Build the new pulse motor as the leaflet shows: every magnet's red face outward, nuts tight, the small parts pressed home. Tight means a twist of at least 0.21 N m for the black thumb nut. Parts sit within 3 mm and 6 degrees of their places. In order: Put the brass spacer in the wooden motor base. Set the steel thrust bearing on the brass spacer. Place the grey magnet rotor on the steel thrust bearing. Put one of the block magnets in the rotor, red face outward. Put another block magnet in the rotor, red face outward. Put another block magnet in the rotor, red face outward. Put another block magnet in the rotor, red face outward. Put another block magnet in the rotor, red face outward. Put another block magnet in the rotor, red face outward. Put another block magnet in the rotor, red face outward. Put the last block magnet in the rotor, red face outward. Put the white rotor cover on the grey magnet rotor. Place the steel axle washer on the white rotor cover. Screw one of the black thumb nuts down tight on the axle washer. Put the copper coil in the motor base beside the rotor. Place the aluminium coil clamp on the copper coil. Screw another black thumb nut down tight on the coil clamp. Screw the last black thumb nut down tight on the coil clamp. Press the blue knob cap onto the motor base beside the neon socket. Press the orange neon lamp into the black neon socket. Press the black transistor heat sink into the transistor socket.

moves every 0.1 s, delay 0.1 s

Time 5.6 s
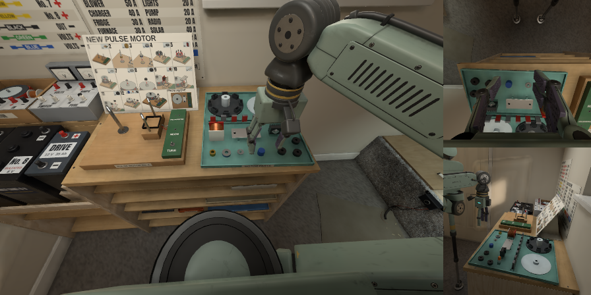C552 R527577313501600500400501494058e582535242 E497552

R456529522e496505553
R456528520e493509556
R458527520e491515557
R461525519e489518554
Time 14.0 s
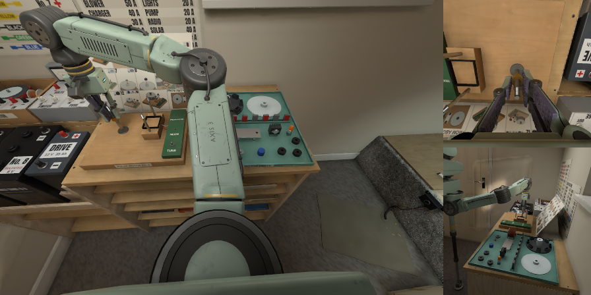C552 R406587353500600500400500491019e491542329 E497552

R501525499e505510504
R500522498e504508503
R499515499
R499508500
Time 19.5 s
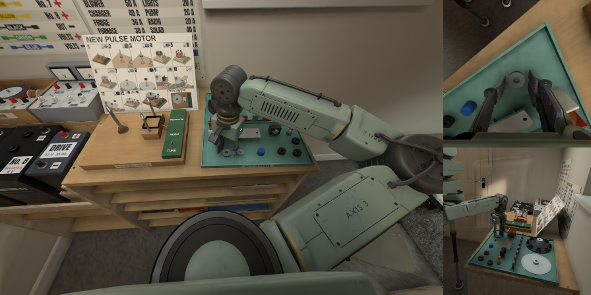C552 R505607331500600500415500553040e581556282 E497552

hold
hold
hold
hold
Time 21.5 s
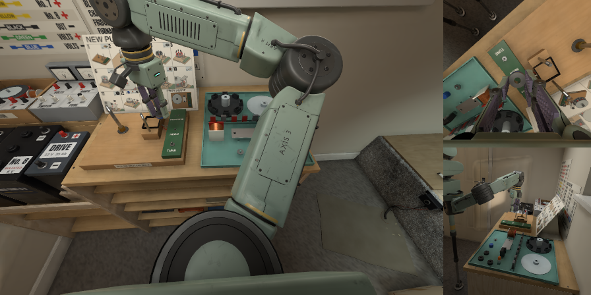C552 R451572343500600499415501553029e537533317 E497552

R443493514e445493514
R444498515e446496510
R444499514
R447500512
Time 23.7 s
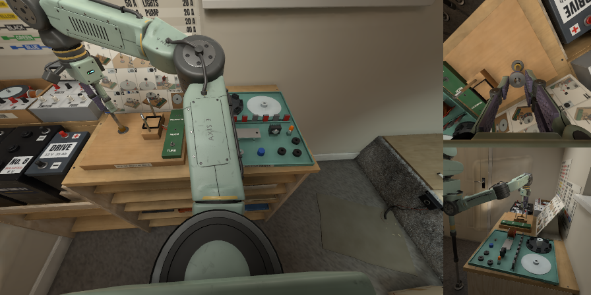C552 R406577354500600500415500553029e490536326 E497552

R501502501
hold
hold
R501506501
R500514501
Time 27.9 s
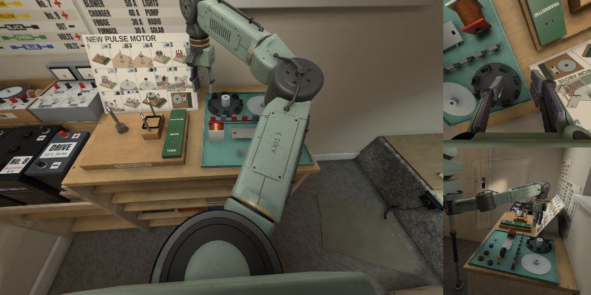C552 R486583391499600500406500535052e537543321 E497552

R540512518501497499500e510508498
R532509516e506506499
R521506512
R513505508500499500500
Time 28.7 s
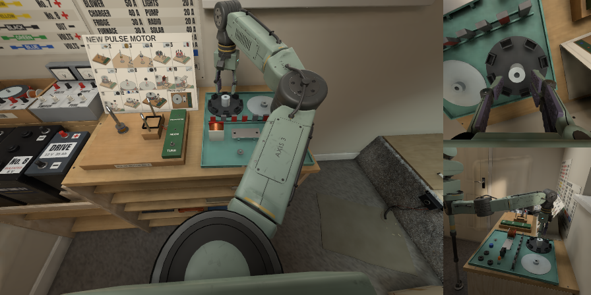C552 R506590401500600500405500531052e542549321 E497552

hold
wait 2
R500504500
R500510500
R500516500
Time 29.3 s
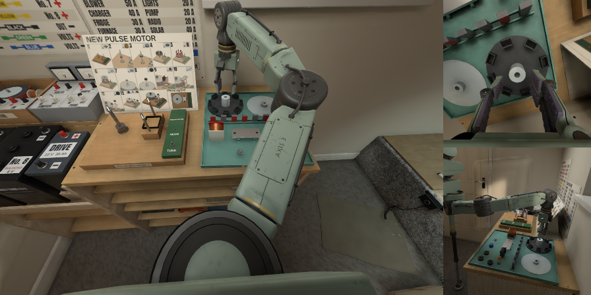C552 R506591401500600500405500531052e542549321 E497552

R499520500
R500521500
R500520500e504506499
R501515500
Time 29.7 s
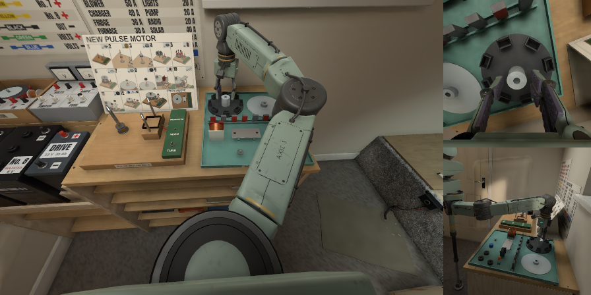C552 R505599401500600500405500531052e544554321 E497552

R501510500
R500506500
R500502500
hold
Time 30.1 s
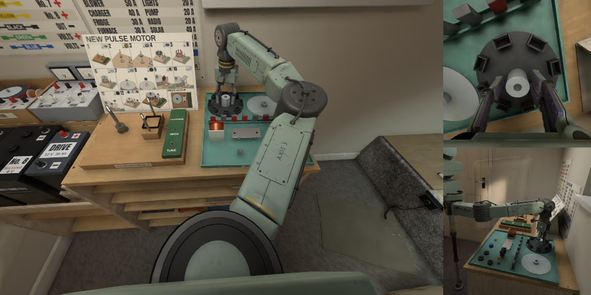C552 R506604401500600500405500531052e545555321 E497552

R500500500500499500474
hold
hold
hold
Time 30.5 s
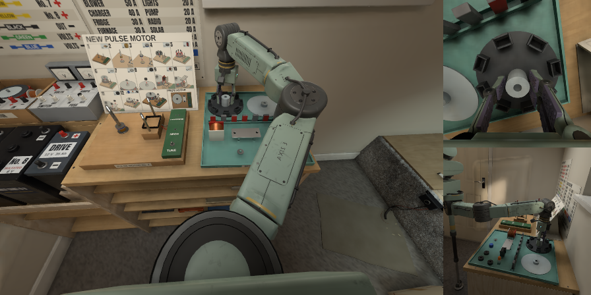C552 R506604401500600500405500530041e545555321 E497552

hold
hold
hold
hold
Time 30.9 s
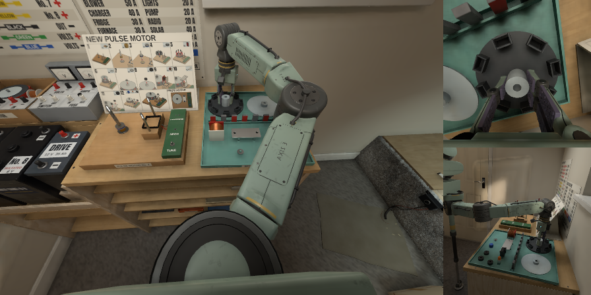C552 R506604401500600500405500530035e545555321 E497552

hold
hold
R500493500
R499485500
R496474497
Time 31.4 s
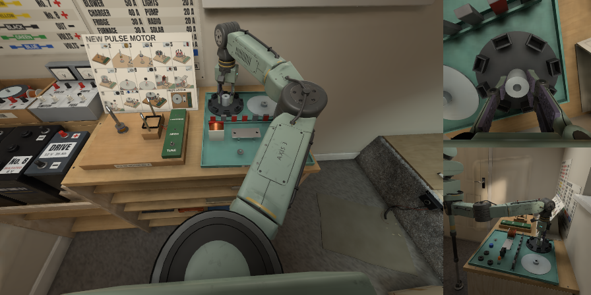C552 R506602401500600500405500530035e545555321 E497552

R493466492
R485469479e505481491
R478478465
R474482456
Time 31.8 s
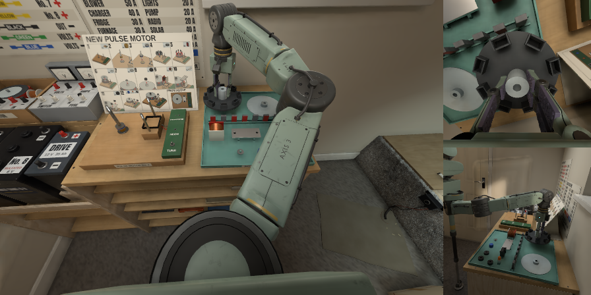C552 R501590395500600500405500530035e545549319 E497552

R470480452
R464477456499499500500e502484492
R456474461e490480498
R451473471e479481505
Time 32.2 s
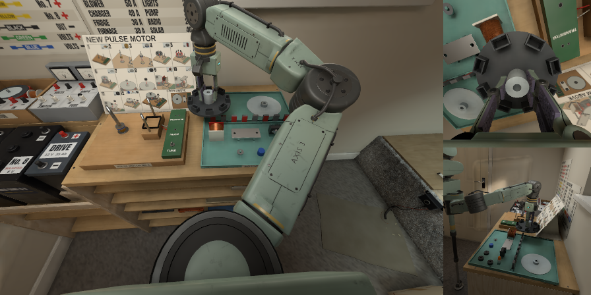C552 R486582375500600501404500529035e550543314 E497552

R448471478e471482509
R450471485e466483511
R452475489e464485510
R454483490500499500500e466489509
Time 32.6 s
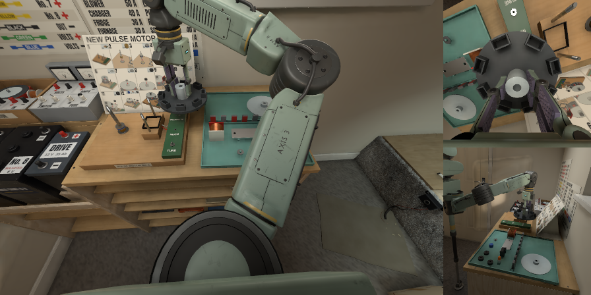C552 R465570366501600500404501529035e538535317 E497552

R454490490e467492508
R451495488e464494509
R447497487e461496508
R441498486500499501500e455497508
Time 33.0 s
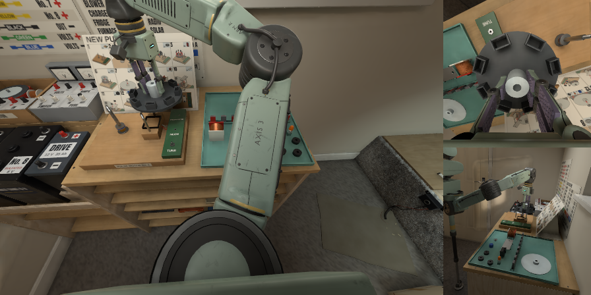C552 R443566362501600500404501529035e522531321 E497552

R439499487e451499506
R442499488e450499503
R448498490e454500500
R461498493
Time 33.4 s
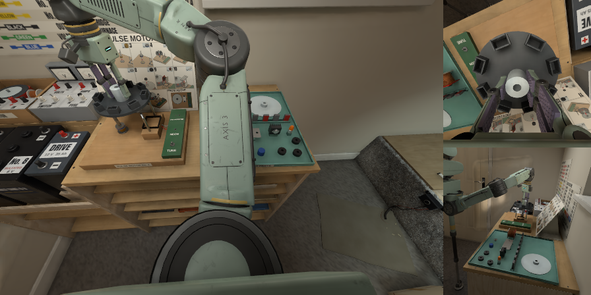C552 R418566356501600499404501528035e501530324 E497552

R474500494501499501500
R484502496
R490502498
R494502499500500500500
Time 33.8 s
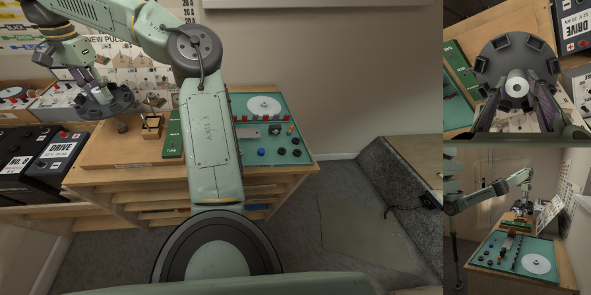C552 R407566354500600500404500527035e489531324 E497552

R497501499
R498500499
hold
hold
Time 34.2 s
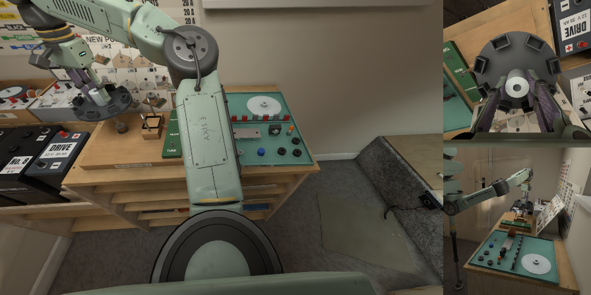C552 R406567353500600500404500527035e487532324 E497552

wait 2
R501502501500502500500
R501505501500504500500
R500509500
R500512499
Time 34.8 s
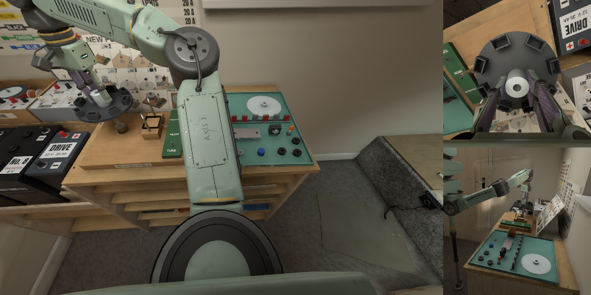C552 R406569354500600500405500531035e488532324 E497552

R500513499e504503502
R500511500e503502501
R500507500e502502501
R500504500
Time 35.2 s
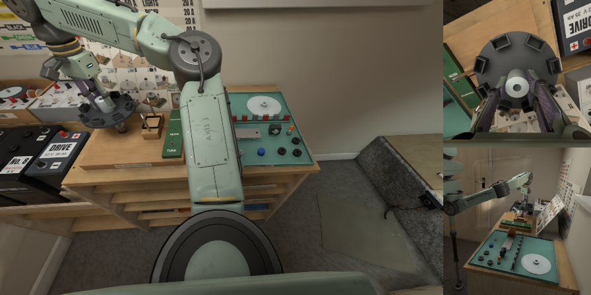C552 R406574353500600500405500531035e489534325 E497552

hold
hold
hold
R500505499
R500511499
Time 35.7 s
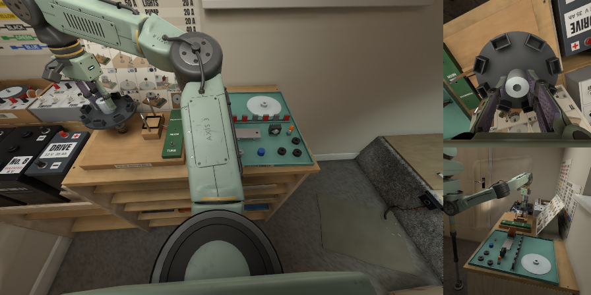C552 R406575354500600500405500531035e489535325 E497552

R500519500
R501523501
R501524501
R501521501e504507503
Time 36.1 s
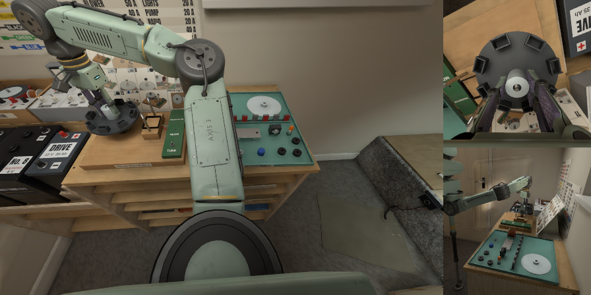C552 R406583354500600500405500530035e491538327 E497552

R501513500e503502501
R501507499
hold
R500501500500500500515
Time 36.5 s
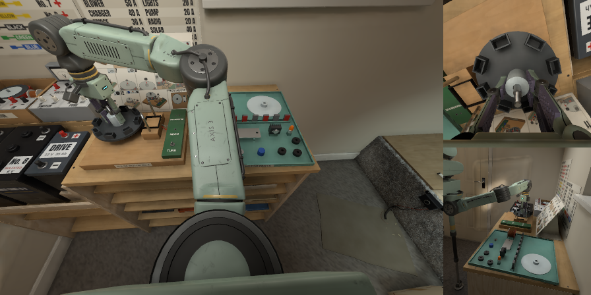C552 R406590354500600500405500530035e492540328 E497552

R500500500500500500513
hold
hold
hold
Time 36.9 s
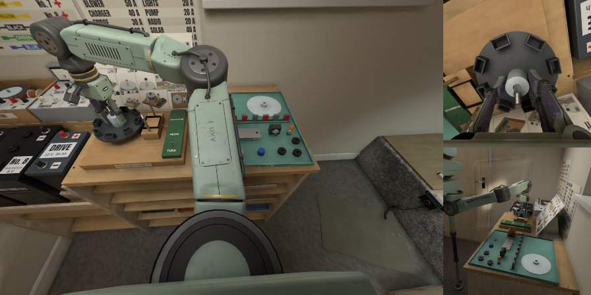C552 R406590354500600500405500530046e492541329 E497552

hold
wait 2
R500493501
R500484501
R499470499
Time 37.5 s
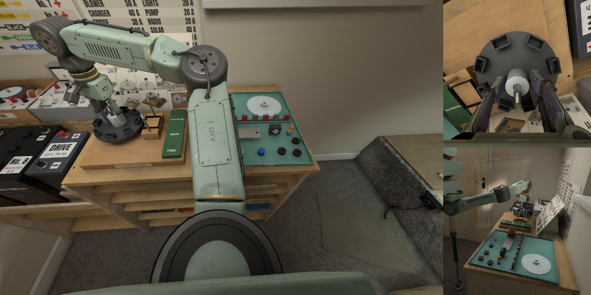C552 R406589354500600500405500531048e492540328 E497552

R499459498e492482491
R502454499500501500500e493478489
R508457501500503500476
R518475504500507500500
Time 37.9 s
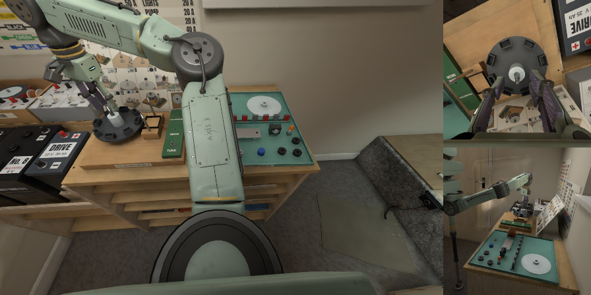C552 R406573354500600500405500531048e490533325 E497552

R529493507500512499500
R544505510500518499500e540504504
R554508511500521500500e551508504
R560506511500523500500e555504498
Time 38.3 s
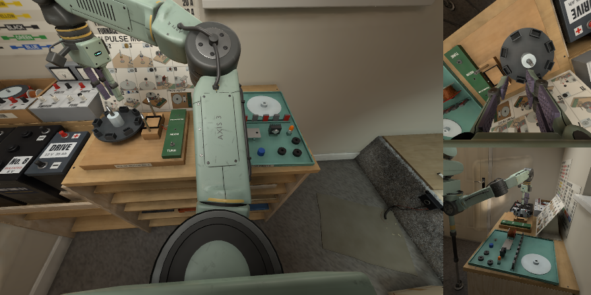C552 R419568356500600500412500547029e500531325 E497552

R560504510499523500500e552499491
R560507510499523500500e550499488
R559512511500523500500e548502486
R557518512500523499500e544505486
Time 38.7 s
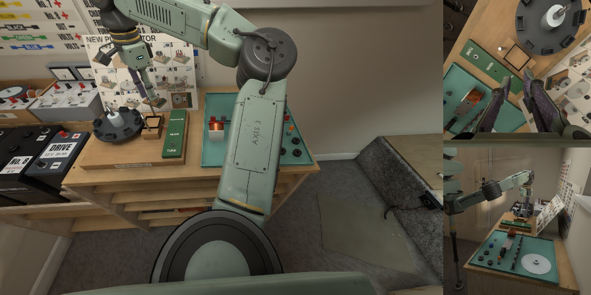C552 R445570361499600500433499574024e523532322 E497552

R555522513499523499500e540508486
R553526512499523500500e537509485
R550528511500523500500e535509484
R547526510500521499500e530509485
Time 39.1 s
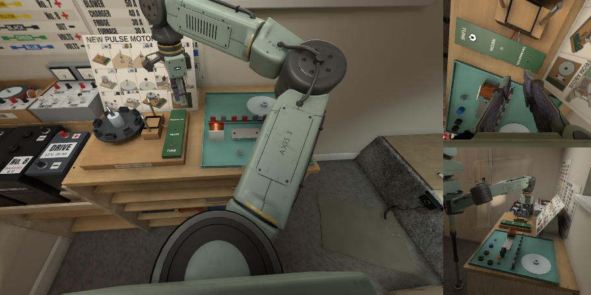C552 R469580366500600500463500593024e542535315 E497552

R540521508500517500500e524508487
R531517507500513500500e518506489
R522512505500510500500
R514508503500506499500
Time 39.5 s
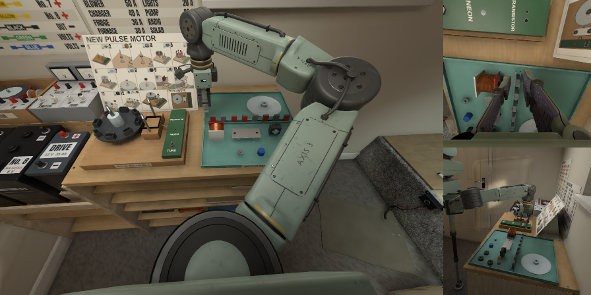C552 R487590370499600500489500599024e553539309 E497552

R510506502500504499500
R506505502500503500500
R503503501
R501502500
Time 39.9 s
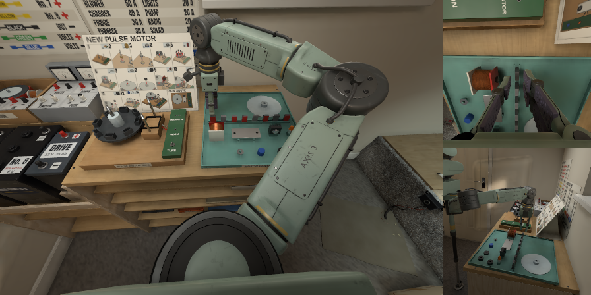C552 R492593371500600500497500600024e556540308 E497552

hold
R500500500
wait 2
R501504500
R502510500
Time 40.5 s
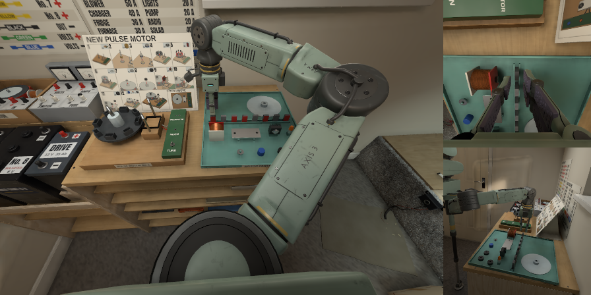C552 R492593371500600500497500600024e556541308 E497552

R502517500
R501520501
R501517501
R500512500
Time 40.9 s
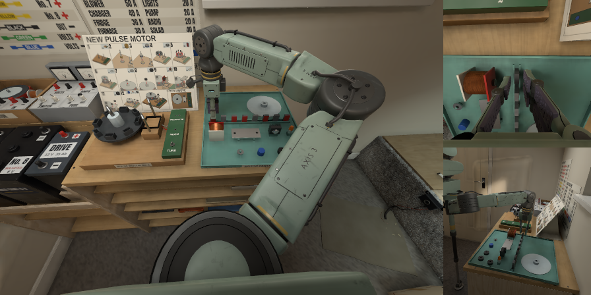C552 R492600371500600500497500600024e557544308 E497552

R500506499
hold
hold
R500500500500500500476
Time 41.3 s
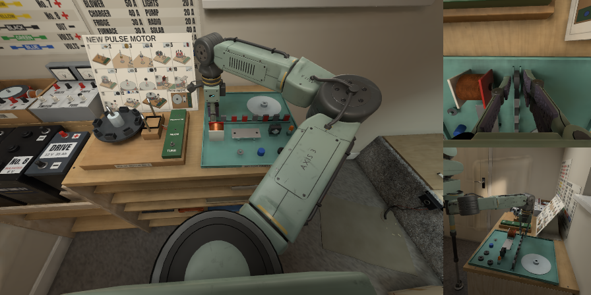C552 R493603371500600500497500600024e558545308 E497552

hold
hold
hold
hold
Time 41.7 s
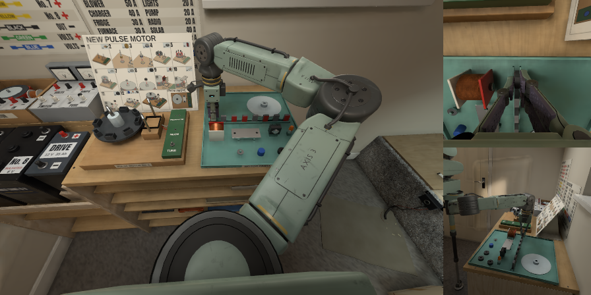C552 R493603371500600500497500600009e558546308 E497552

hold
hold
hold
hold
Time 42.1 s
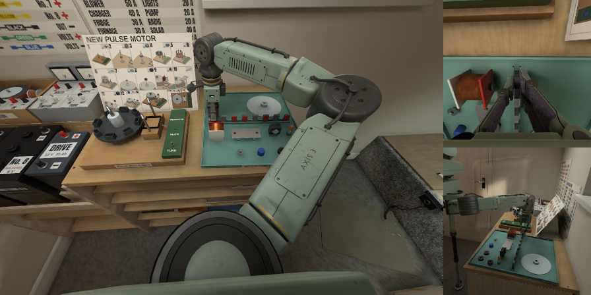C552 R493603371500600500497500600009e558546308 E497552

hold
R500493500e498492498
R500483499
R498468499
